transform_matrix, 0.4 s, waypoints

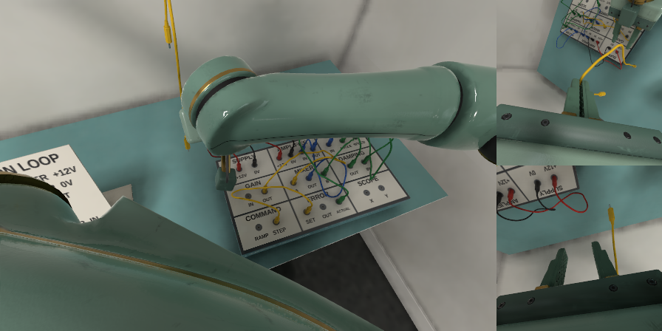R 357 198 285, 45 42 -79, -68 73 0, 40. L 427 302 516, 30 -46 -84, -74 44 -51, 3. Base. Head 26 60. Camera 134 29 606, 45 21 -87, 43 -90 0
right matrix: -0.579 -0.680 0.450 0.357 -0.535 0.733 0.421 0.198 -0.616 0.003 -0.788 0.285; gripper: 0.040
left matrix: -0.598 -0.744 0.299 0.427 -0.773 0.436 -0.461 0.302 0.212 -0.507 -0.836 0.516; gripper: 0.003
base: 0.000 0.000 0.000
head: 0.448 1.052

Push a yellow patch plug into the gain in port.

right matrix: -0.579 -0.680 0.450 0.354 -0.534 0.733 0.421 0.199 -0.616 0.003 -0.788 0.286
left matrix: -0.413 -0.805 0.427 0.439 -0.871 0.212 -0.443 0.260 0.266 -0.554 -0.789 0.546; gripper: 0.000
head: 0.447 1.053
